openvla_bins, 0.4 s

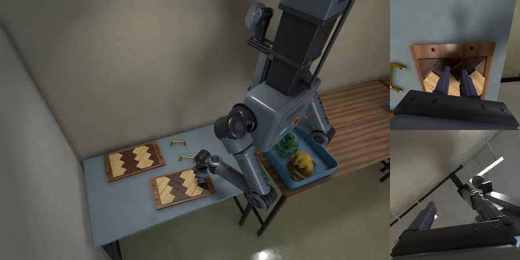R 376 -305 1306, -17 -67 -72, -68 61 -41, 94. L 35 283 1425, -3 66 75, 9 75 -66, 26. Camera 1305, 4 -66 -75

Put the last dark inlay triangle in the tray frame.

131 128 128 128 130 130 255 127 126 130 128 130 130 59
